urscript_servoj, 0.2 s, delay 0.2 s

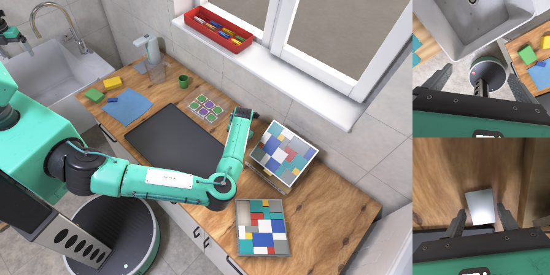R joints 61 62 -70 81 -102 82 26, 611 -507 26, 0 0 -100, -15 -99 0, 62. L joints 104 98 -79 124 -77 112 -116, 348 507 303, 0 0 -100, 59 -80 0, 110. Torso joints 698. Base. Camera -38 -731 1065, 48 29 -83, 52 -85 0
servoj([1.0719, 1.0869, -1.2173, 1.4079, -1.7756, 1.4381, 0.4453]) # right
rq_move(112) # right
servoj([1.8155, 1.7131, -1.3807, 2.1577, -1.3489, 1.9473, -2.0217]) # left
rq_move(0) # left
set_torso([0.698])
set_base([0.000, 0.000, 0.0000])

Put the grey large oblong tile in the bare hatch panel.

servoj([1.0598, 1.0782, -1.2206, 1.3945, -1.7811, 1.4224, 0.4414]) # right
set_base([0.000, 0.000, -0.0002])
